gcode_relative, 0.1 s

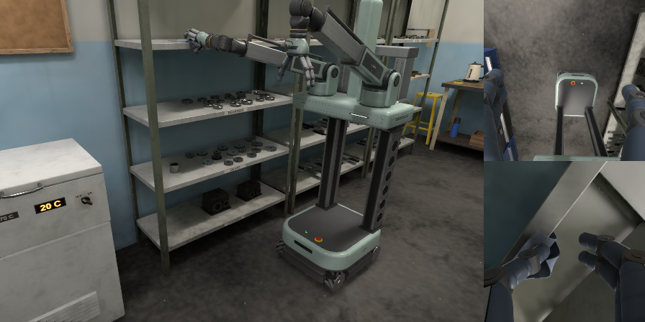R 719 -486 1379, 9 -100 4, 66 9 75, 32, tips 0 -25 145, 12 24 146, -12 23 146. L 683 170 1261, 0 0 -100, 0 -100 0, 126, tips 0 75 145, 12 -74 147, -12 -74 147. Camera 1621 976 1442, -60 -70 -38, -77 64 2

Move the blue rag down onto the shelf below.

T1 G91 G1 X1.2 Y0.2 Z-1.3 A-0.3 B4.5 C-0.2 S31.8
